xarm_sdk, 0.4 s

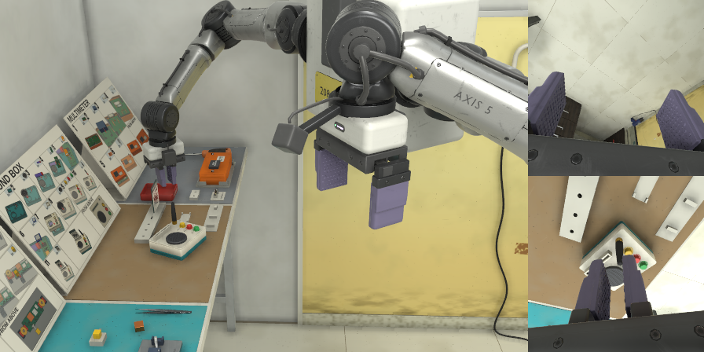R 311 -481 158, -1 0 -100, -100 -4 1, 17. L 367 441 531, 0 0 -100, 0 -100 0, 94. Base. Camera 737 947 847, -40 -81 -42, -89 46 -2
right.set_servo_cartesian([310.8, -480.9, 158.1, 179.7, 0.1, -87.9])
right.set_gripper_position(151)
left.set_servo_cartesian([367.5, 440.8, 531.5, 180.0, 0.0, 0.0])
left.set_gripper_position(850)
base.move(0.0, 0.0, 0.0)

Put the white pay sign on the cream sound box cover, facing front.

right.set_servo_cartesian([312.3, -571.4, 134.3, 179.8, 0.2, -112.0])
left.set_servo_cartesian([367.4, 440.9, 531.4, 180.0, 0.1, 0.0])
